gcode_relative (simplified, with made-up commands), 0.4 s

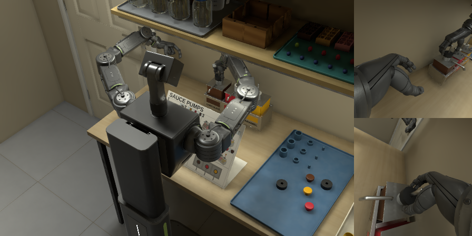R 625 108 203, 0 -1 -100, 55 83 -1, 54, tips 12 6 104, 20 73 106, 5 72 105, -8 34 55, -18 33 50. L 580 359 243, -16 -62 -77, -97 26 0, 49, tips 13 -8 104, 20 -70 106, 5 -70 106, -8 -34 55, -18 -33 50. Base. Camera -767 -805 1391, 56 50 -66, 62 -78 -6

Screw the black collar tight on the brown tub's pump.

T1 G91 G1 X0.1 Y1.0 Z0.5 A0.3 B0.2 C10.2 S54.0
T2 G91 G1 X0.1 Y0.4 Z-0.2 A0.0 B0.0 C0.0 S48.8
